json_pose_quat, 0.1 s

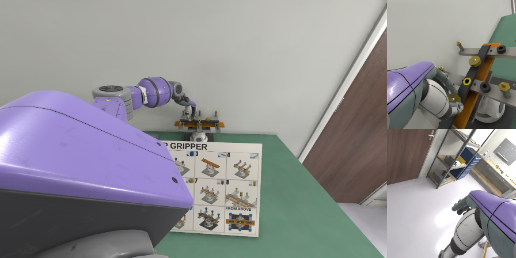R 380 -437 476, 0 0 -100, 98 -18 0, 96, tips 15 -12 123, 21 106 124, 4 106 125, -13 107 122. L 424 706 168, 2 1 -100, -90 -43 -2, 17, tips 23 -32 124, 24 -65 126, 6 -63 125, -11 -43 56. Base. Head 63 32. Camera 127 81 517, 39 76 -52, 89 -45 0
{"right": {"position": [0.380, -0.437, 0.476], "rotation": [0.000, 0.767, 0.642, -0.001], "gripper": 0.096, "thumb": [0.015, -0.012, 0.123], "index": [0.021, 0.106, 0.124], "middle": [0.004, 0.106, 0.125], "ring": [-0.013, 0.107, 0.122]}, "left": {"position": [0.424, 0.706, 0.168], "rotation": [0.010, -0.845, 0.535, -0.004], "gripper": 0.017, "thumb": [0.023, -0.032, 0.124], "index": [0.024, -0.065, 0.126], "middle": [0.006, -0.063, 0.125], "ring": [-0.011, -0.043, 0.056]}, "base": [0.000, 0.000, 0.000], "head": [1.101, 0.550]}

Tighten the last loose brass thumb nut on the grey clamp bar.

{"right": {"position": [0.380, -0.438, 0.475]}, "left": {"position": [0.425, 0.705, 0.169], "rotation": [0.009, -0.765, 0.644, -0.005], "gripper": 0.001, "thumb": [0.011, -0.064, 0.109], "index": [0.021, -0.046, 0.119], "middle": [0.006, -0.049, 0.119], "ring": [-0.011, -0.043, 0.055]}, "head": [1.099, 0.550]}
